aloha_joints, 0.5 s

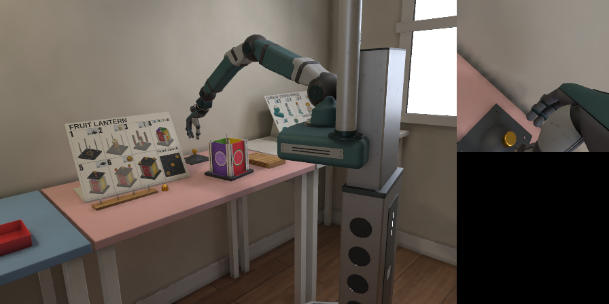R joints 14 57 68 19 0, 772 -156 122, -1 0 -100, 97 -24 -1, 40, tips 15 19 125, 21 74 125, 4 75 125. Torso joints 691. Base. Camera -333 1064 437, 58 -78 -24, -81 -58 -4
[0.237, 1.000, 1.184, 0.323, 0.004, 0.42, 0.015, 0.019, 0.125, 0.021, 0.074, 0.125, 0.004, 0.075, 0.125, 0.691, 0.000, 0.000, 0.000]

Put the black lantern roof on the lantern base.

[0.236, 1.152, 1.096, 0.248, 0.005, 0.42, 0.015, 0.019, 0.125, 0.021, 0.074, 0.125, 0.004, 0.075, 0.125, 0.691, 0.000, 0.000, 0.000]
